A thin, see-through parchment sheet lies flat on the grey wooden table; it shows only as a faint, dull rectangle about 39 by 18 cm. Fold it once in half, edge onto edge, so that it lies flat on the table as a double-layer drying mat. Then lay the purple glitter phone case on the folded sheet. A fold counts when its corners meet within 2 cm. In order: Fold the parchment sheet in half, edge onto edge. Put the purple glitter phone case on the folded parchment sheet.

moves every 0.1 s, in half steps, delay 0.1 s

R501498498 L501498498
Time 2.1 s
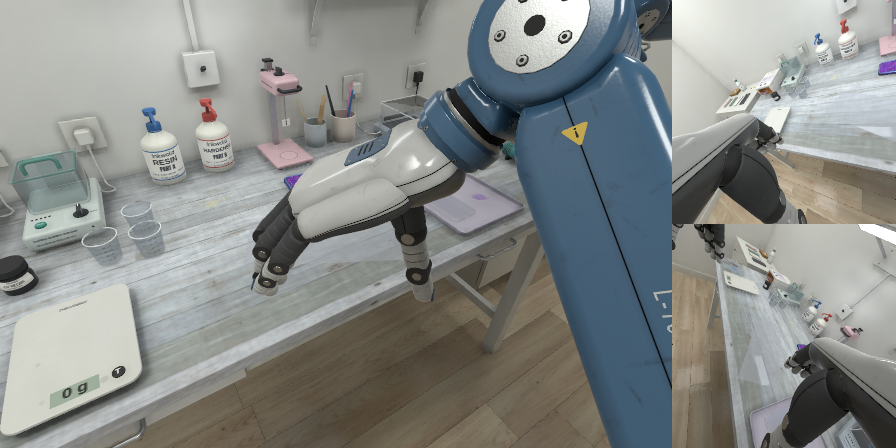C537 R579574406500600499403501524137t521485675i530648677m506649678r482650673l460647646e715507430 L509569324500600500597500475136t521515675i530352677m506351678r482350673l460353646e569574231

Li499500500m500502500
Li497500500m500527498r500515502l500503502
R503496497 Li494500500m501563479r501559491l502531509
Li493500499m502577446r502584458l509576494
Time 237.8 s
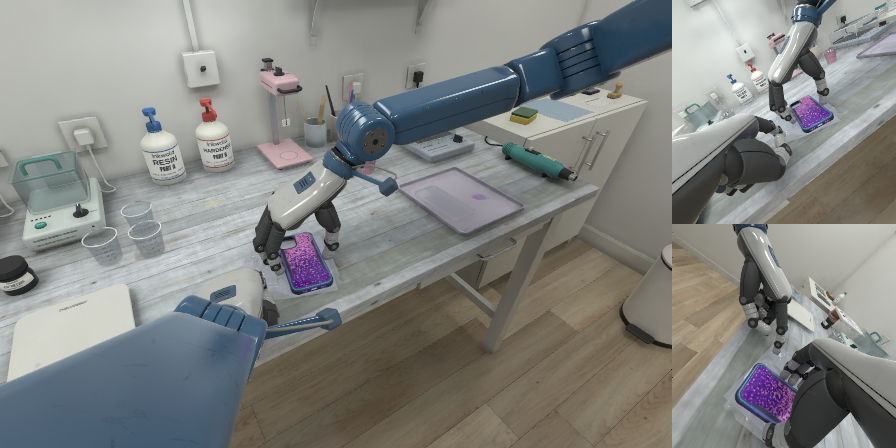C537 R489618383498600503406499465080t521515677i529616678m506616678r483613673l460613655e620536430 L475622342508598520537515409000t546389634i541344672m508443591r486447584l469447578e504493224

L503506497
L503506497
L503506497
L503504497
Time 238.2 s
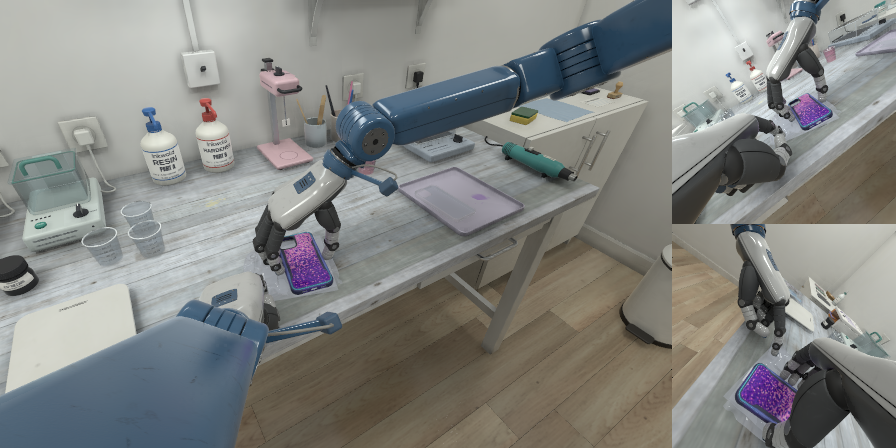C537 R489618383498600503406499465080t521515677i529616678m506616678r483613673l460613655e620536431 L475624342508598519537515409000t546389634i541343672m508443591r486447584l469447578e504494225

hold
Li499501500
hold
Li499502500
hold
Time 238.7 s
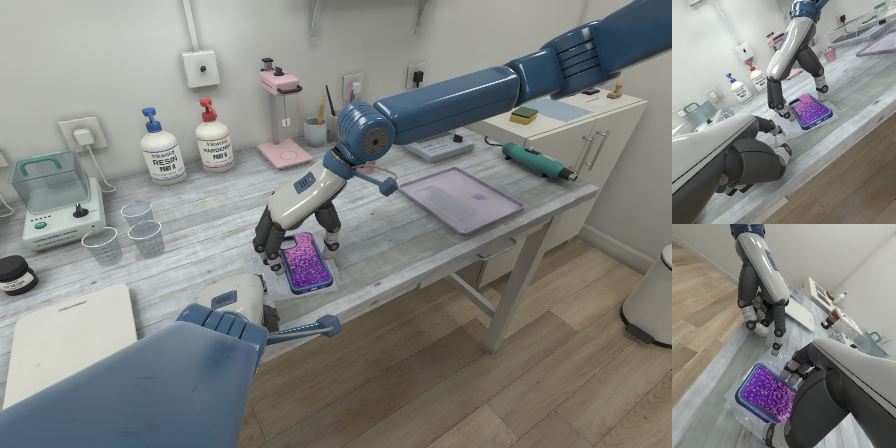C537 R489618383498600503406499465080t521515677i529616678m506616678r483613673l460613655e620536430 L475624342508598520537516409000t546389634i541343672m508443591r486447584l469447578e505495225

Li499502501
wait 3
Li499503501
hold
Li498503501
hold
hold
R503502499501500498500
R503498499t500506500i500498500m500499500r499502500l501503500
Rt500499500i500503500m500504500r499507500l501509501
Rt500494500i500507500m500507500r500511500l501509501 Li499503502
Rt500493500i500507500m500507500r500509500l500510499
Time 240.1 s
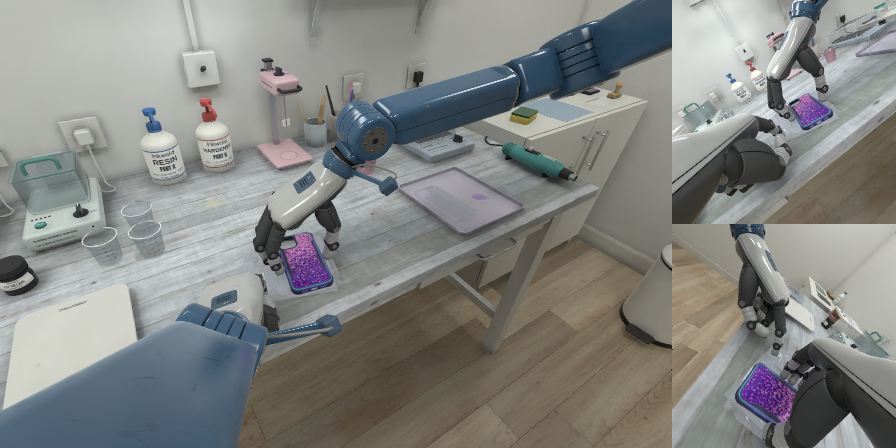C537 R489618383498600503406500465082t521515677i529617678m506617678r482616673l461618656e620536431 L474624342508598520537516409000t546389634i541344672m508443591r486447584l469447578e505495224

Ri500506500r500507500
Rt500498500i501504499r500504500
Li500501500
hold
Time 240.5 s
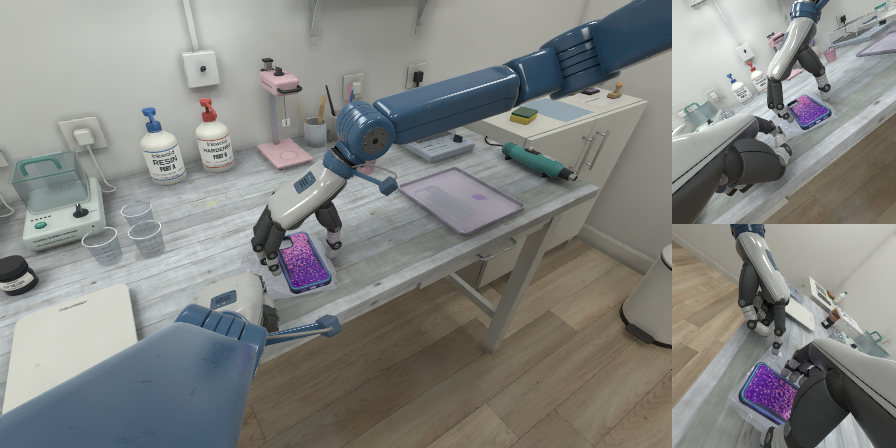C537 R489618383499600503406500465095t521508677i530624678m506624678r482625673l461628655e620536431 L474624342508598520537516409000t546389634i540344673m508443591r486447584l469447578e505495224

Ri500502500
Li500502501
Rm499499501
Rr500499500
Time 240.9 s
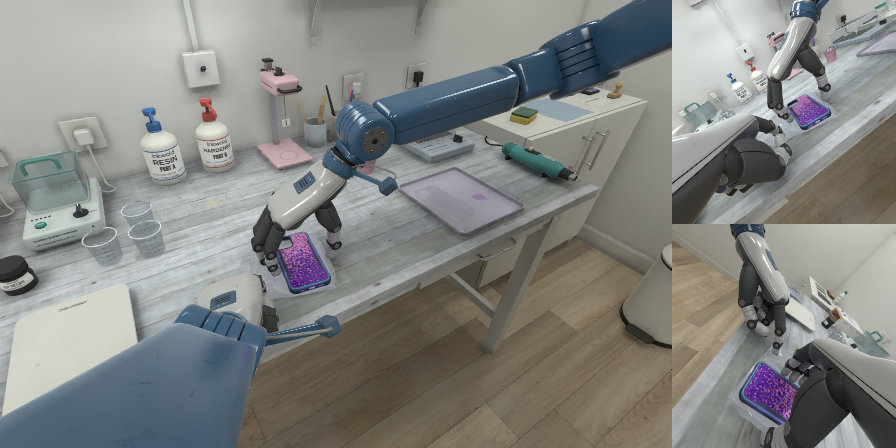C537 R489618383499600503406500465095t521508677i530625678m506625678r482626673l461628655e619536431 L474624342508598520538516409000t546389634i541344672m508443591r486447584l469447578e505495224

L507502498i499502500
R501488498i500500501
R501474498
R503454499
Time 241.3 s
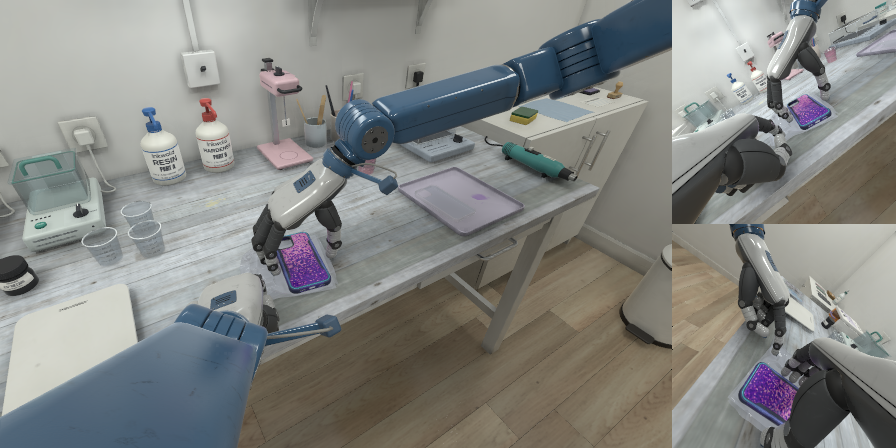C537 R489617383499600503406500465095t521508677i530626678m505624679r482625673l461628655e619536431 L474624342508598520538516409000t546389634i541344672m508443591r486447584l469447578e505495224

R505436497i500499500m501500499
R511418499498500499500 L508492496
R518406502 L508476496
R530404504 L506454496i500502501
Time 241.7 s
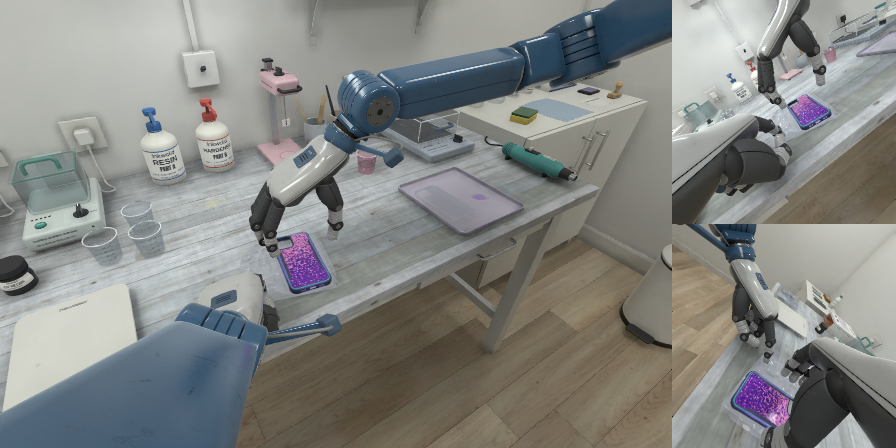C537 R490603384498600503406499465095t521508677i530625678m506624678r482625673l461628655e621532434 L475623342508598520538516409000t546389634i540345672m508443591r486447584l469447578e505495224

R541406503 L506432494i501499500
R559416505 L508416484
R574428506 L507406473
R585446505e556448536 L506408458
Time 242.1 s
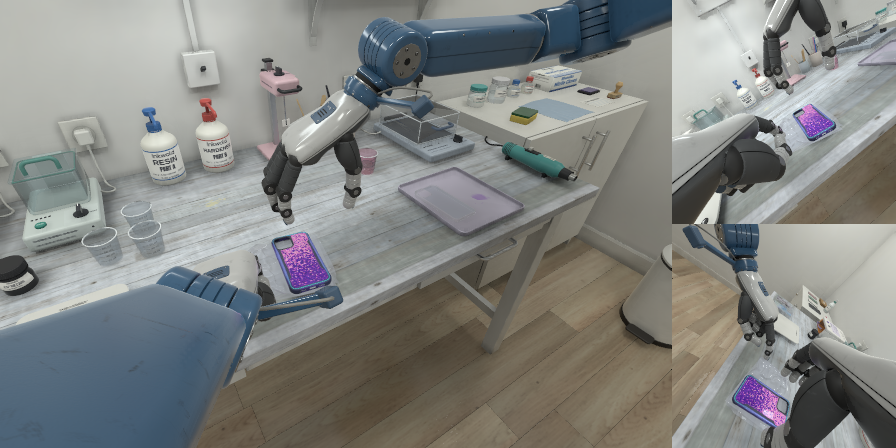C537 R500585385498600503406499465095t521508677i530625678m506624678r482625673l461628655e627523441 L474609340507598519538515409000t546389634i541345673m508443591r486447584l469447578e503487217

R587464504 L503416442
R579478503 L497432427
R567486501 L493450420499500496500
R544494500 L492470423
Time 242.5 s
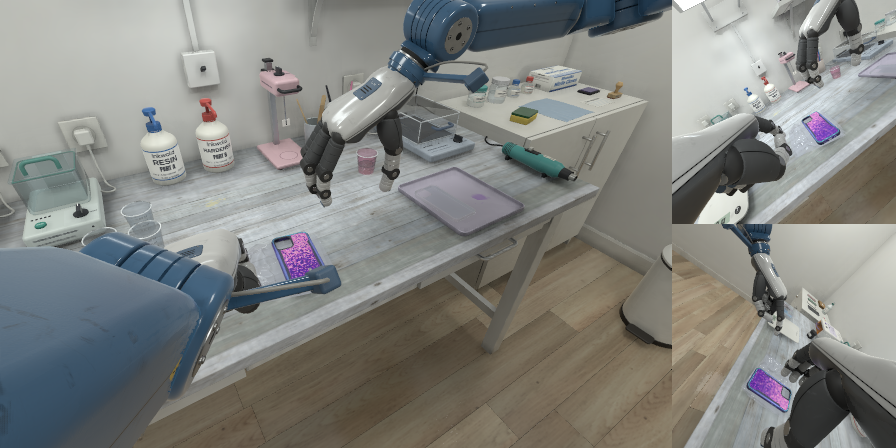C537 R516578386498600503406499465095t521508677i530625678m506624678r482625673l461628655e641512448 L473592328506598520538516409000t546389634i541345673m508443591r486447584l469447578e502471205

R522498499 L491482434
L496492456
L501498479
hold
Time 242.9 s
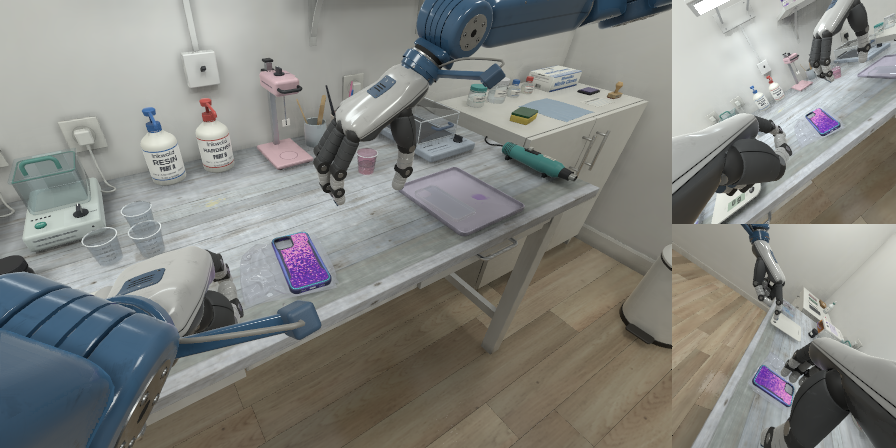C537 R520578386499600503406500465095t521508677i530625678m506624678r482625673l461628655e645509450 L470589316507598520538516409000t546389634i541345673m508443591r486447584l469447578e503459200

hold
hold
hold
L503498497
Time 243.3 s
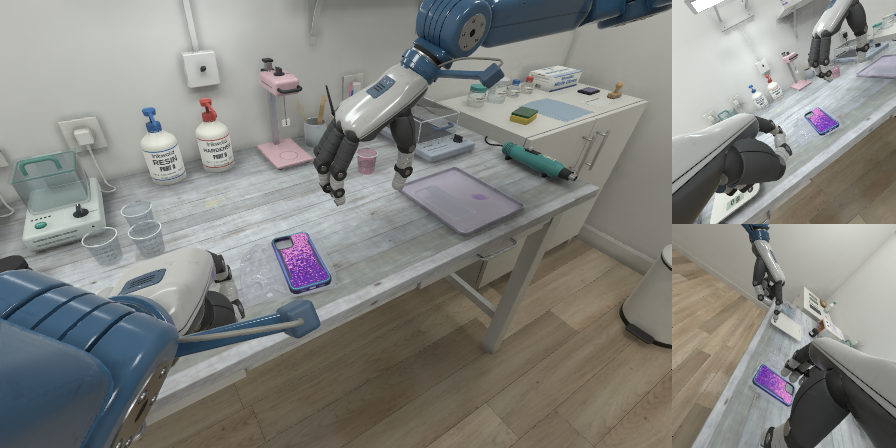C537 R520578386499600503406500465095t521508677i530625678m506624678r482625673l461628655e645509450 L471589317508598519538515409000t546389634i541345673m508443591r486447584l469447578e503457202

hold
hold
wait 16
Lt500504504i499500500m500501501
Lt498525524i496502502m500502520r500501504l501501502
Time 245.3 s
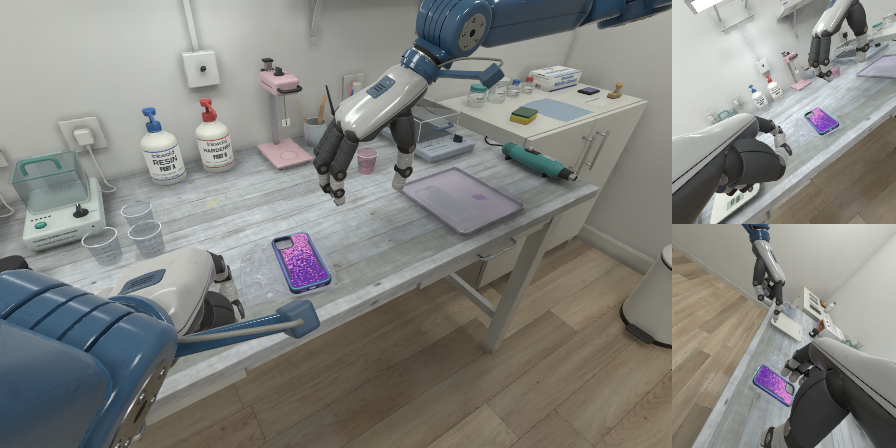C537 R520578386499600503407500464095t521508677i530625678m506624678r482625673l461628655e645509450 L471589316508598519538515409000t546389634i541345673m508443591r486447584l469447578e503457203

Lt491561542i492504504m499482561r500503538l502506523
Lt484595539i491509505m498434581r495458583l499489559
Lt480600517i493506503m498419561r496411581l493439572
Lt483566500m499436524r497413546l489408545
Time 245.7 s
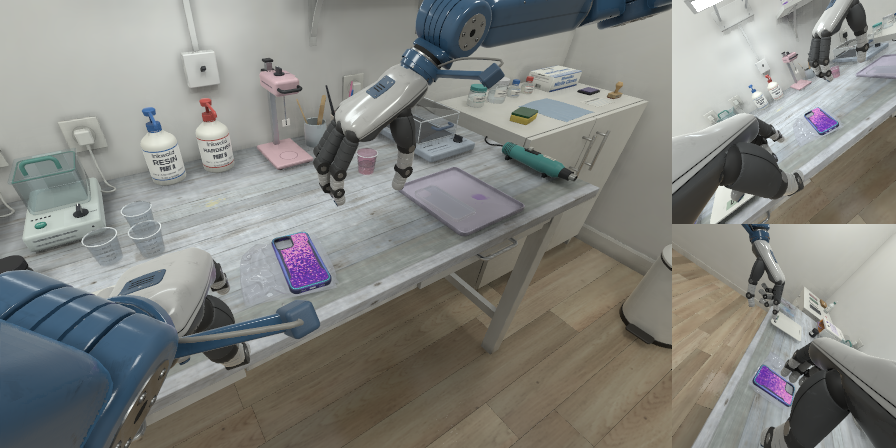C537 R520578386499600503407500464095t521508677i530625678m506624678r482625673l461628655e645509450 L471589316508598519538515409066t535465680i532350677m506406668r484433651l468448623e503457203

Lt490533494i499500500m500470502r501450507l493420507
Lm500482500r500479497
Lr500487498l500487493
hold
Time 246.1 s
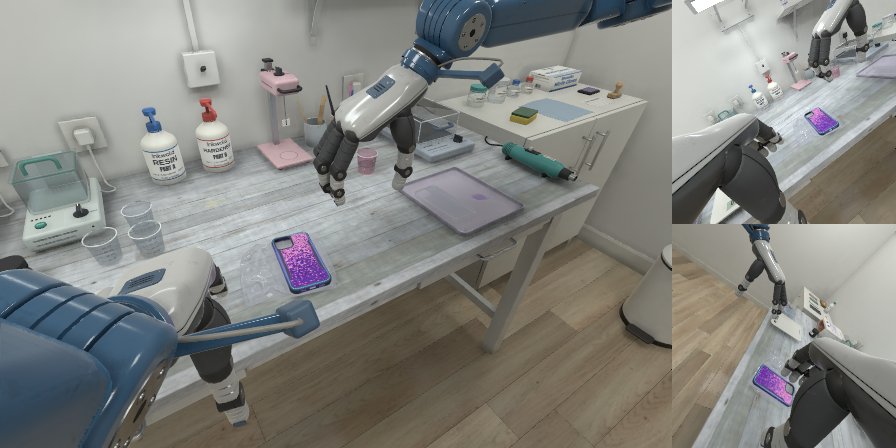C537 R520578386499600503407500464095t521508677i530625678m506624678r482625673l461628655e645509450 L471589316508598519538515409136t521515675i530352677m506354678r482356673l461359649e503457203

hold
hold
hold
hold
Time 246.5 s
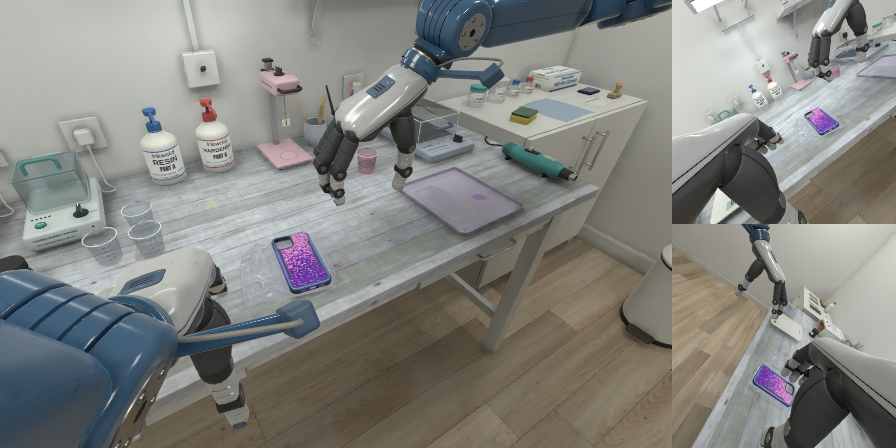C537 R520578386499600503407500464095t521508677i530625678m506624678r482625673l461628655e645509450 L471589316508598519538515409136t521515675i530352677m506351678r483350673l461358648e503457203

hold
hold
hold
hold
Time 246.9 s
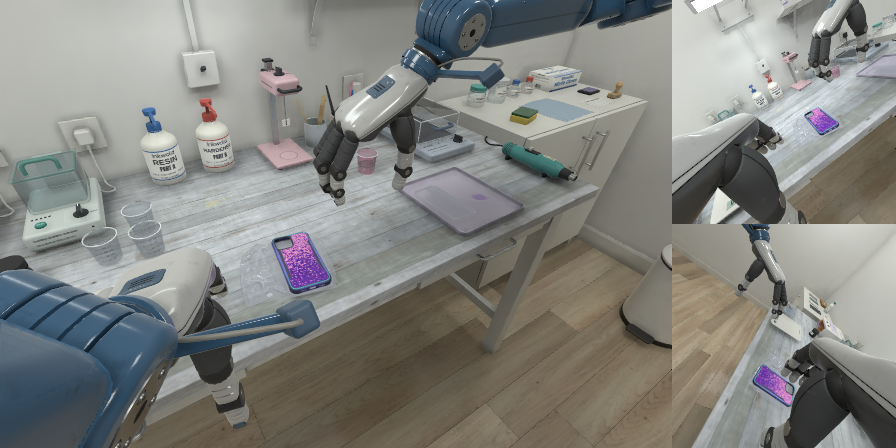C537 R520578386499600503407500464095t521508677i530625678m506624678r482625673l461628655e645509450 L471589316508598519538515409136t521515675i530352677m506351678r483350673l461358648e503457203

done
